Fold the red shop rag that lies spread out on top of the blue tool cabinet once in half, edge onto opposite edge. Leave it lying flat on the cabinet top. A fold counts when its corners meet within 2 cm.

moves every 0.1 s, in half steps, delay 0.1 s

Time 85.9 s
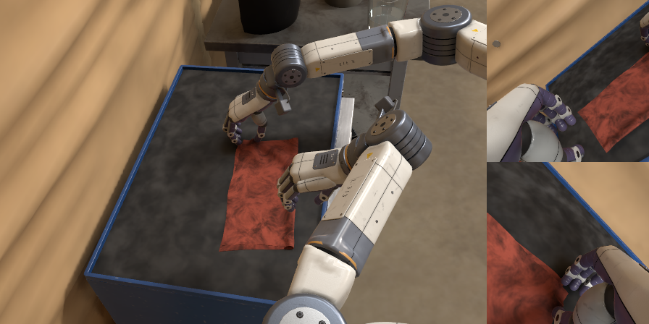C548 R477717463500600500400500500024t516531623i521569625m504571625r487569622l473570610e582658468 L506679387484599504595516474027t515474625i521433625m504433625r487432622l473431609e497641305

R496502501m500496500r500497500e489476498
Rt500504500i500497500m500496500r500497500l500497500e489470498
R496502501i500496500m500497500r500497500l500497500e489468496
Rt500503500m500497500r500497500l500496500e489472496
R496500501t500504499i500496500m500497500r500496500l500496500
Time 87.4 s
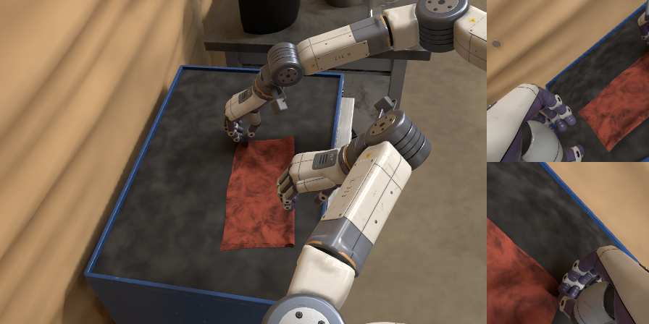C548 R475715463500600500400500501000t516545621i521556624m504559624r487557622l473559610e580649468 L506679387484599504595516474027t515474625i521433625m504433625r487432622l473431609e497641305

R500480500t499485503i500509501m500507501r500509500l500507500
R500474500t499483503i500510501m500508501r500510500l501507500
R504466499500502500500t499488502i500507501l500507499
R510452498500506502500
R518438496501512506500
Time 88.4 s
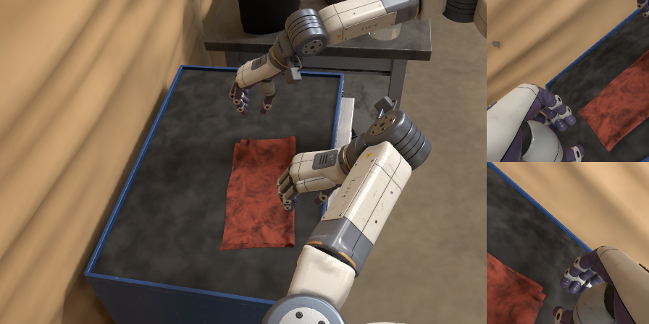C548 R485687460492600501402491516026t515526624i521567625m504567625r487568622l472570609e594634474 L506679387484599504595516474027t515474625i521433625m504433625r487432622l473431609e497641305

R540454487501510504500
R521478495
hold
R498502500
hold
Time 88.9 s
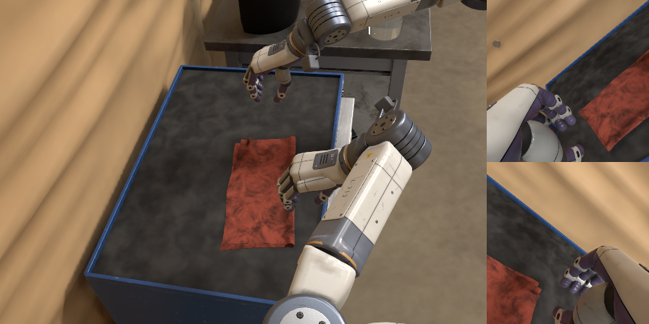C548 R490681459490599502403490520026t515526624i521567625m504567625r487568622l472570609e599632475 L505679387484599504595516474027t515474625i521433625m504433625r487432622l473431609e497641305

hold
hold
hold
hold
hold
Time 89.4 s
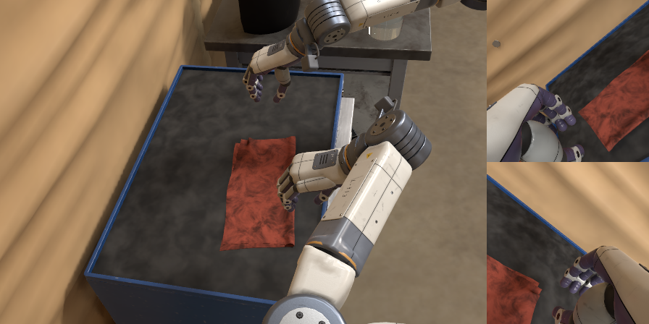C548 R490681459490599502403490520026t515526624i521567625m504567625r487568622l472570609e599632475 L506678387484599504595516474027t515474625i521433625m504433625r487432622l473431609e497641305

hold
hold
hold
hold
hold
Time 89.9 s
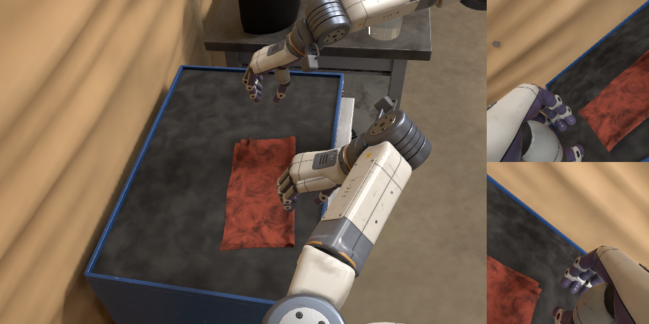C548 R490681459490599502403490520026t515526624i521567625m504567625r487568622l472570609e599632475 L506678387484599504595516474027t515474625i521433625m504433625r487432622l473431609e497641305

done
